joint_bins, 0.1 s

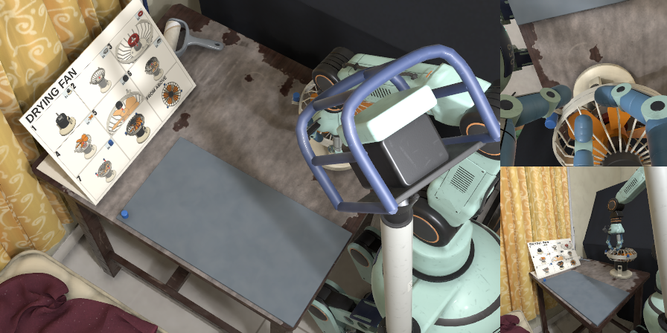R joints 0 -22 133 -1 58 34, 243 -1 224, -1 -1 -100, 83 -55 0, 25, tips 0 -21 146, 17 10 146, -18 10 146. Torso joints 155. Base. Camera -200 739 1664, 32 -35 -88, -76 -65 -2

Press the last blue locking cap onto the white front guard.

115 139 119 125 127 142 54 128 128 128 128 128 128 128 128 128 128 128 128 128
